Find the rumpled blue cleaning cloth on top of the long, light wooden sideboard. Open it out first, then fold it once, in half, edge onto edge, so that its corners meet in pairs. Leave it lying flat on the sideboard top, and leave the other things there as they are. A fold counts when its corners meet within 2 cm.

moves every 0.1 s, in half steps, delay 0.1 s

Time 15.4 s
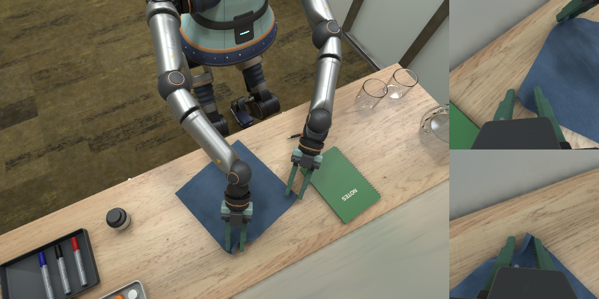C564 R505712274495574433400500508028e465650370 L550712312476568430406500533029e579658423

R482454524508510496500e464456493 L476452528510508492500e526454502
R465454535512516492500 L459454547516514488500e522454500
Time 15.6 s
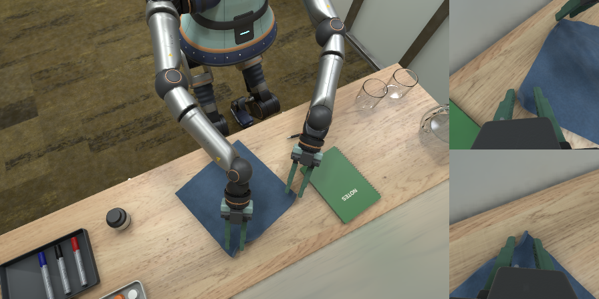C564 R504708276494575434401501510028e462645369 L548707314476569432406501535029e582653423

R455464547516522490500 L445464561518518486500e516458500
R449472553520524488500 L441474565520520484500e502462496
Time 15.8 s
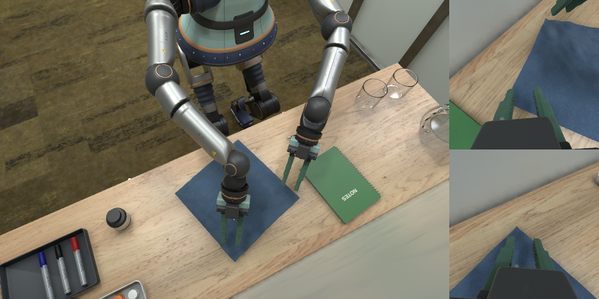C564 R500703280492578438402504517028e455641368 L543702320475575438409503540029e584648423

R449476555520526488500 L439482567522520482500e488462492
R449486553520528488500 L439492567524520482500
